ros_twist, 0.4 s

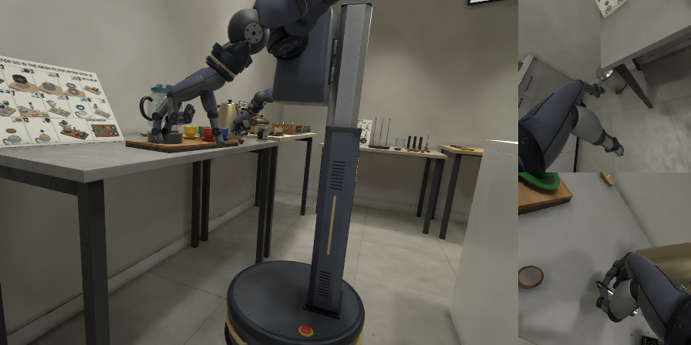R 416 -351 828, 0 -19 -98, 100 3 0, 0, tips 18 36 106, 19 53 107, 7 44 66, -10 42 59, -22 41 53. L 144 539 882, 0 0 -100, -97 -26 0, 96, tips 15 12 123, 24 -106 124, 7 -106 126, -10 -40 66, -21 -39 60. Base. Camera -167 1022 931, 32 -93 -19, -94 -33 7

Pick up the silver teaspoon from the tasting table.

right_twist: {linear: {x: -0.048, y: -0.042, z: 0.140}, angular: {x: 0.29, y: 0.05, z: 0.21}}
right_gripper: {position: 0.000}
right_thumb: {thumb_x: 0.000, thumb_y: 0.000, thumb_z: 0.000}
right_index: {index_x: 0.000, index_y: 0.000, index_z: 0.000}
right_middle: {middle_x: 0.000, middle_y: 0.000, middle_z: 0.000}
right_ring: {ring_x: 0.000, ring_y: 0.000, ring_z: 0.000}
right_little: {little_x: 0.000, little_y: 0.000, little_z: 0.000}
left_twist: {linear: {x: 0.000, y: 0.000, z: 0.000}, angular: {x: 0.00, y: 0.00, z: 0.00}}
left_gripper: {position: 0.096}
left_thumb: {thumb_x: 0.000, thumb_y: 0.000, thumb_z: 0.000}
left_index: {index_x: 0.000, index_y: 0.000, index_z: 0.000}
left_middle: {middle_x: 0.000, middle_y: 0.000, middle_z: 0.000}
left_ring: {ring_x: 0.000, ring_y: 0.000, ring_z: 0.000}
left_little: {little_x: 0.000, little_y: 0.000, little_z: 0.000}
cmd_vel: {linear: {x: 0.000, y: 0.000}, angular: {z: 0.000}}
